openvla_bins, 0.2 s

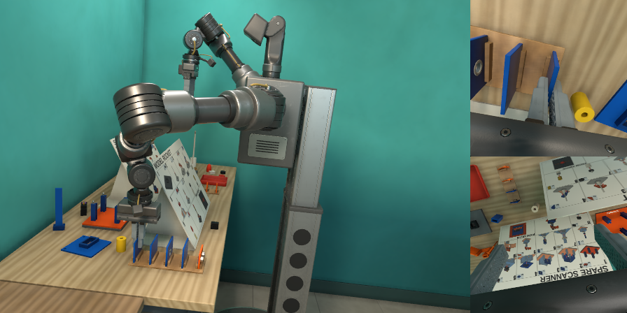R -182 -242 1404, -10 97 22, -4 22 -97, 110. L -276 245 1013, -10 97 23, -99 -11 2, 4. Base. Camera 546, 10 -97 -23

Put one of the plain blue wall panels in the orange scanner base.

128 128 128 128 128 128 255 129 119 126 128 128 128 0 128 128 128
